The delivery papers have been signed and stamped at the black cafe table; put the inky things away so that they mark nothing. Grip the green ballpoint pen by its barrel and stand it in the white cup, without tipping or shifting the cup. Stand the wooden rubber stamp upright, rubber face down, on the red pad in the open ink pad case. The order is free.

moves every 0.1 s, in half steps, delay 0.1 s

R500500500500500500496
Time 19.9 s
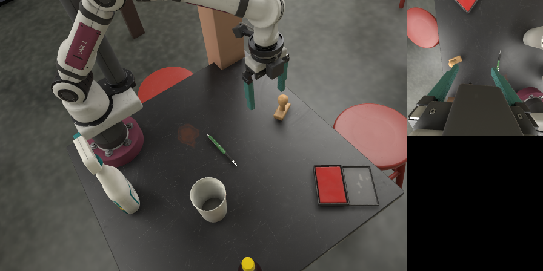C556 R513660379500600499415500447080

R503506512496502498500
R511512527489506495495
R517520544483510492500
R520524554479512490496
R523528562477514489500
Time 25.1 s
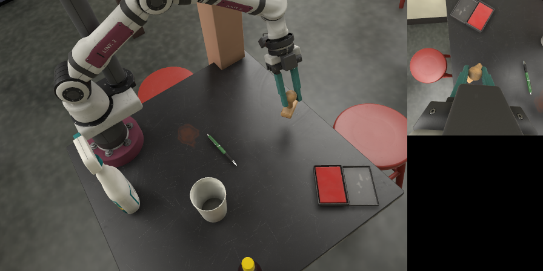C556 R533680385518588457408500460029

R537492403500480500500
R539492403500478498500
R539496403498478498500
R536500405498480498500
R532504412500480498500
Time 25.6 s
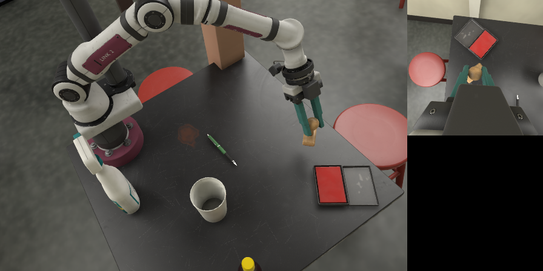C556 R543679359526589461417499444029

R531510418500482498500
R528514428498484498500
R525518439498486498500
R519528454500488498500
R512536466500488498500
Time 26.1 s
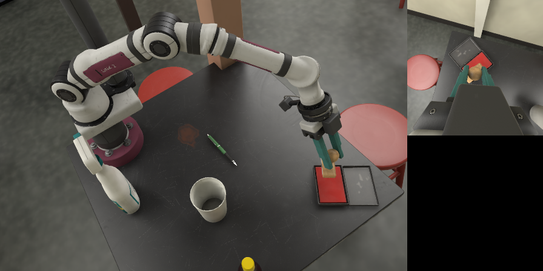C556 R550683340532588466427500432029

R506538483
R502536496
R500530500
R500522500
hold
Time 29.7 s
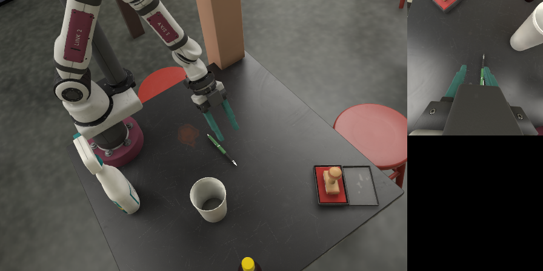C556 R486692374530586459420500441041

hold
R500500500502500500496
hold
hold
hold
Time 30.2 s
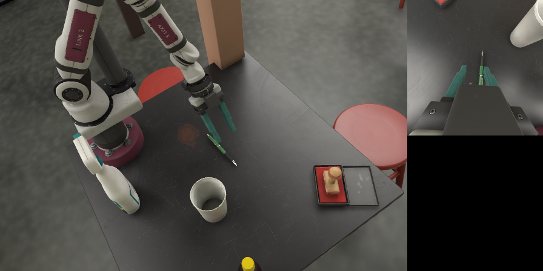C556 R485692375530586460420500441040

hold
R492518499
R484536498
R482540498
R486536498
R488532497
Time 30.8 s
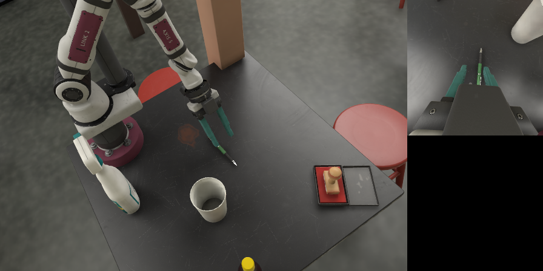C556 R482699374530586459420500441040

R488528497
R490522497
R492516499
R496508500
R498504500
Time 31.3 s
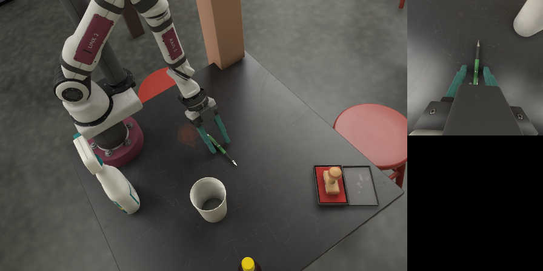C556 R479705374530586460419500441040

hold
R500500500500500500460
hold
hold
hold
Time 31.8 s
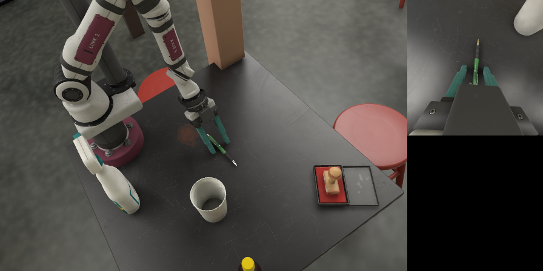C556 R479706374530586460420500441026

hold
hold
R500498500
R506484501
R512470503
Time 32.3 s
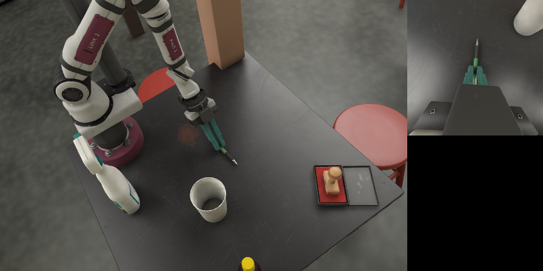C556 R480704374530586460420500441008

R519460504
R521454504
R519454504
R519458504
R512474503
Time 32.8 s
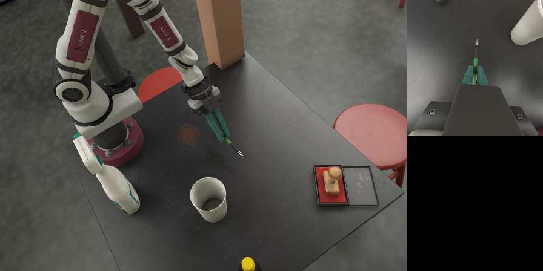C556 R485693375530587460420500441010

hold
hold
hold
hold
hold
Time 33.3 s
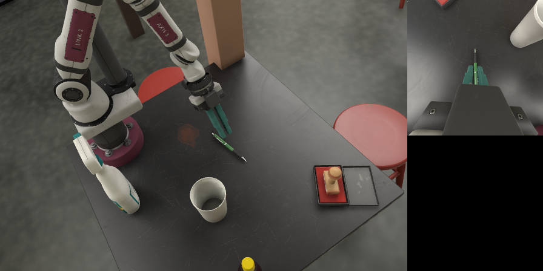C556 R485692375530586460420500441000

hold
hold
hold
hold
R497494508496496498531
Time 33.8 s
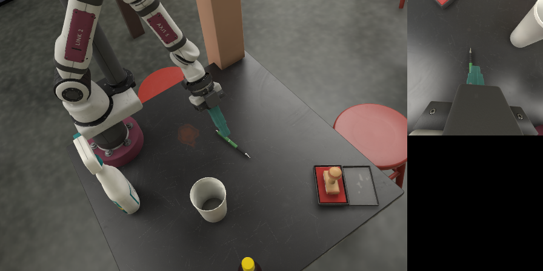C556 R485692375530586460420500441000

R494490517493492495540
R491488523491490495500
R491490523491490495500
R494496521493490495500
R498500516495492494500
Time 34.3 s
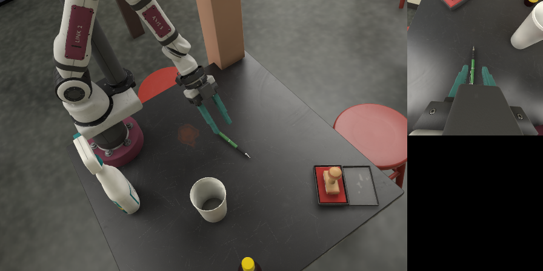C556 R483689380538582456425499434040

R499500510498496496500
hold
hold
hold
R503522494
R509542487
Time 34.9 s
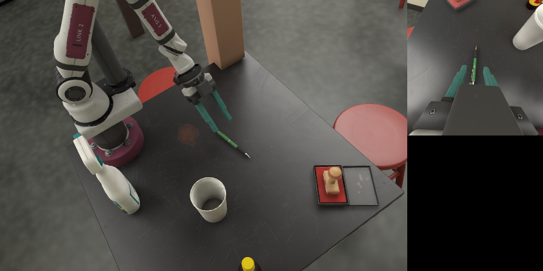C556 R483690382540581456426500433040

R510548485
R511546487
R511540491
R507534493500500500500
R505526493
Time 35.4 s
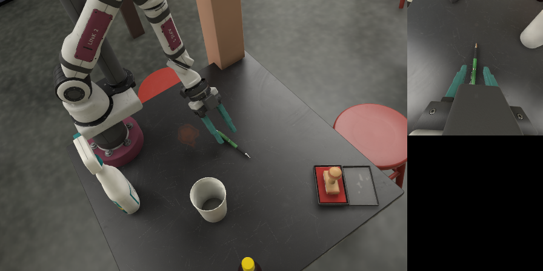C556 R486703378539581456426499433040

R504518496
R502510498
hold
hold
R500500500500500500460
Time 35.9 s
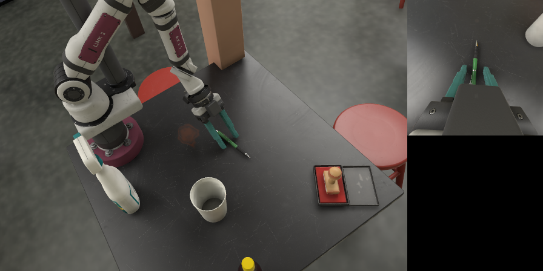C556 R487705377539581456426500433040

hold
hold
hold
hold
hold
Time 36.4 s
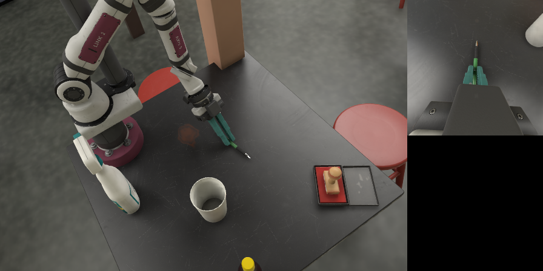C556 R487706377539581456426500433009

R500496500
R502484500
R502470500
R500458500
R500450500
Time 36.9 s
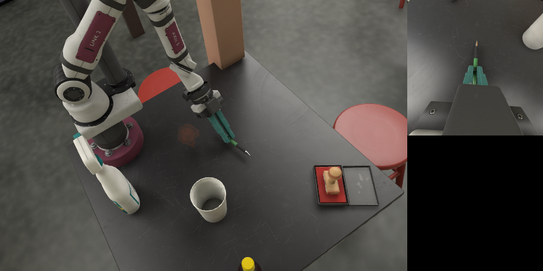C556 R487700377539581456426500433009

R500448500
R500454500
R500472500
hold
hold
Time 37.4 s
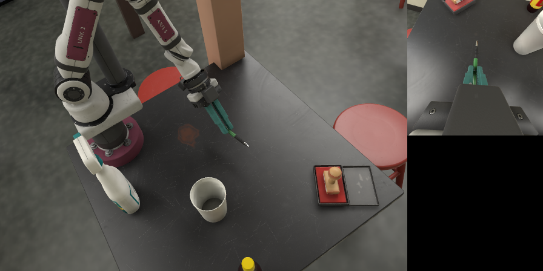C556 R487690377539581456426500433009

hold
R508488497506506499500
R517474494514512500500
R523464491518516500500
R527456487520518498500
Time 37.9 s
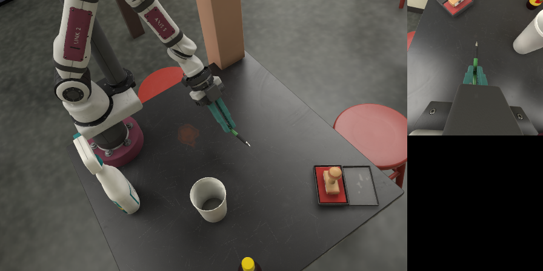C556 R490684376536585461420506440009

R532448484524520497500
R536444482526522497500
R536442478528524499500
R534440476528526499500
R531440474528524499500
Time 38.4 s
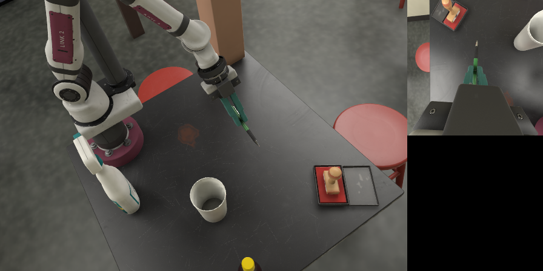C556 R499671371531592475410519460009

R529440471528524499500
R526440467530524497500
R524440465530526497500
R520442462528524499500
R515442458528524499500
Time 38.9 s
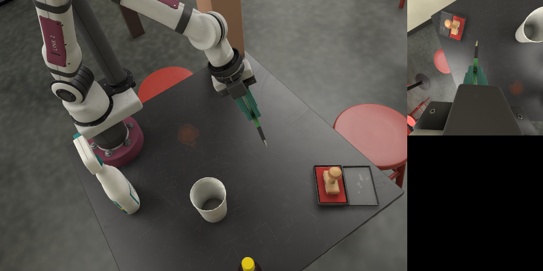C556 R506653361529596497404528491009

R509444457528526499500
R501448456528526499500
R492454449528524499500
R484460443528524499500
R471472441530526499500
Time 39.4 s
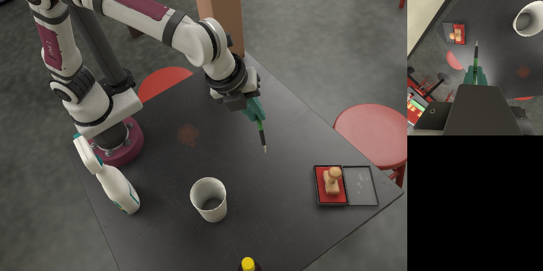C556 R505640349531594514406529518009

R461482442528526501500
R452494447528526501500
R446504452528526501500
R441514458528524501500
R440522467528524501500
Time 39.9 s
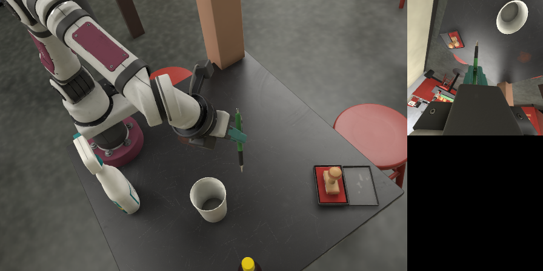C556 R491639335539586533415520549009

R445530474528524501500
R450536482526522501500
R454540487522518502500
R463540490520518502500
R473540493518516502500
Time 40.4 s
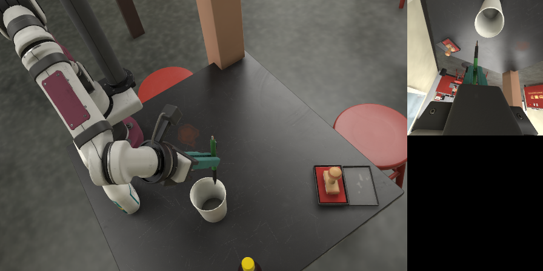C556 R480647331547577543426509566009

R479538496516514502500
R486532498514512500500
R492526499512510501500
R498516500
hold
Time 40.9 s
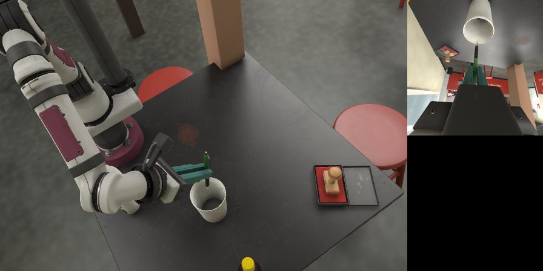C556 R476655330551572547432500574009

R500500500500500500500
hold
R500504500
R500522500
R502542500
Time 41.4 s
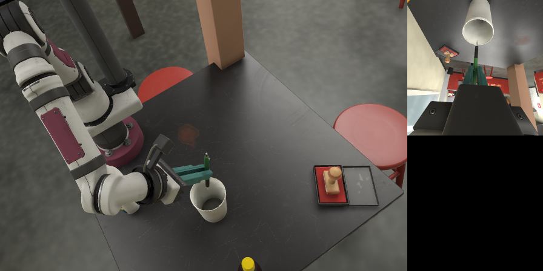C556 R477658330551572547432500574009

R502556500
R502564500
R500566502
R498564502
R496556500
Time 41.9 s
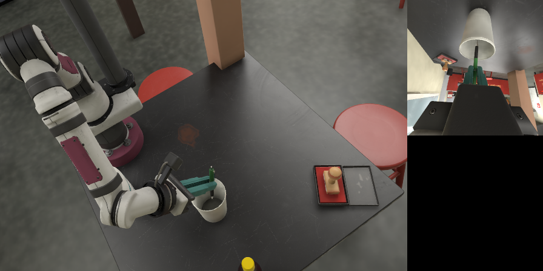C556 R477674330551572547432500573009

R498548498
R500542500
R500536502
R500528502
R498522500
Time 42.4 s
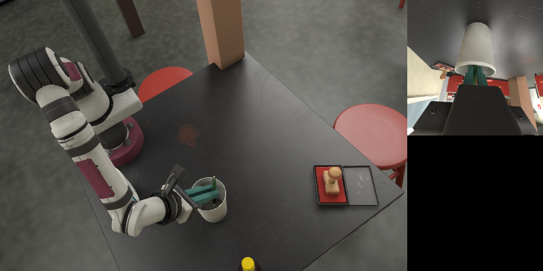C556 R477685331551572547432500574009

R498512500
R500504500
hold
hold
R500500500500500500514
R500500500500500500508
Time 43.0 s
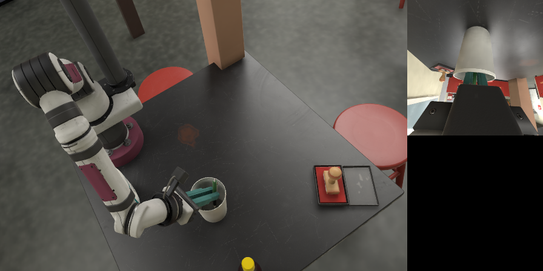C556 R476686331551572547432500574009

hold
hold
hold
hold
R498496498
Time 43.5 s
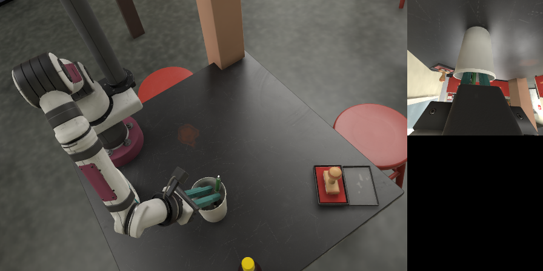C556 R476686331551572547432500574017

R491484493
R487470487
R482456484
R480446480500500500540
R480438480500500500540
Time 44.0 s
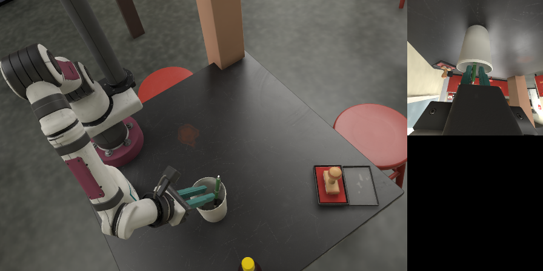C556 R473677327551572546433500574017

R482434482502500500540
R484436486502498500540
R488440487500498500540
R491448489500500500529
R493454491502500500500
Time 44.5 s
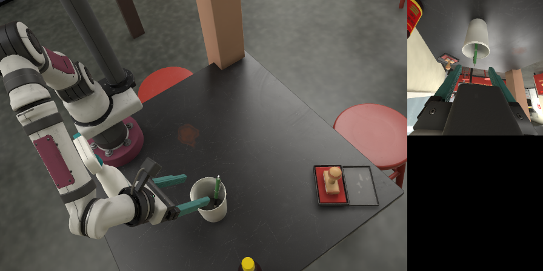C556 R469661323551573546433500574080

R497472494
hold
R500500500
hold
hold
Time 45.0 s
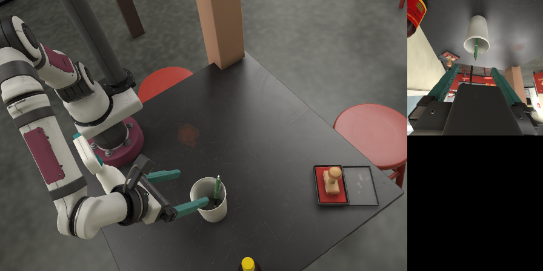C556 R468657322551572547432500574080

hold
hold
hold
hold
hold
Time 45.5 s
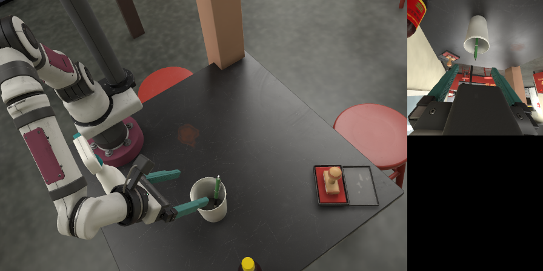C556 R468657322551572547432500574080

done
